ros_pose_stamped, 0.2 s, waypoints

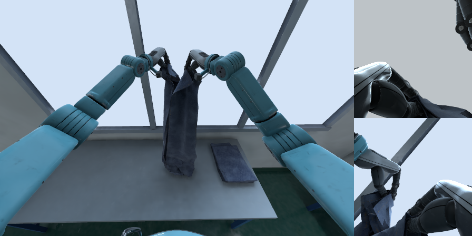R 658 -49 841, 60 36 -72, 67 27 69, 0, tips 14 40 126, 22 50 126, 6 51 127. L 746 50 840, 67 -37 -64, -59 26 -77, 0, tips 17 -40 125, 22 -53 126, 6 -47 126. Base. Head 0 40. Camera 96 0 1021, 77 0 -64, 0 -100 0
right_pose: {position: {x: 0.6582, y: -0.0493, z: 0.8413}, orientation: {x: 0.500, y: 0.779, z: 0.338, w: 0.167}}
right_gripper: {position: 0.0000}
right_thumb: {thumb_x: 0.0139, thumb_y: 0.0399, thumb_z: 0.1261}
right_index: {index_x: 0.0219, index_y: 0.0504, index_z: 0.1257}
right_middle: {middle_x: 0.0058, middle_y: 0.0507, middle_z: 0.1266}
left_pose: {position: {x: 0.7456, y: 0.0503, z: 0.8397}, orientation: {x: -0.484, y: 0.766, z: -0.371, w: 0.205}}
left_gripper: {position: 0.0000}
left_thumb: {thumb_x: 0.0169, thumb_y: -0.0395, thumb_z: 0.1252}
left_index: {index_x: 0.0216, index_y: -0.0527, index_z: 0.1264}
left_middle: {middle_x: 0.0056, middle_y: -0.0469, middle_z: 0.1255}
base: {forward: 0.0000, left: 0.0000, turn_left: 0.000}
head: {pan: 0.000, tilt: 0.699}

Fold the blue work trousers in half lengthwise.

right_pose: {position: {x: 0.6571, y: -0.0493, z: 0.8425}, orientation: {x: 0.500, y: 0.779, z: 0.339, w: 0.167}}
right_thumb: {thumb_x: 0.0184, thumb_y: 0.0767, thumb_z: 0.1102}
right_index: {index_x: 0.0183, index_y: 0.0281, index_z: 0.1148}
right_middle: {middle_x: 0.0052, middle_y: 0.0384, middle_z: 0.1195}
left_pose: {position: {x: 0.7449, y: 0.0493, z: 0.8414}, orientation: {x: -0.483, y: 0.766, z: -0.372, w: 0.205}}
left_thumb: {thumb_x: 0.0190, thumb_y: -0.0714, thumb_z: 0.1098}
left_index: {index_x: 0.0183, index_y: -0.0304, index_z: 0.1152}
left_middle: {middle_x: 0.0048, middle_y: -0.0370, middle_z: 0.1194}
base: {forward: 0.0001, left: 0.0000, turn_left: 0.000}
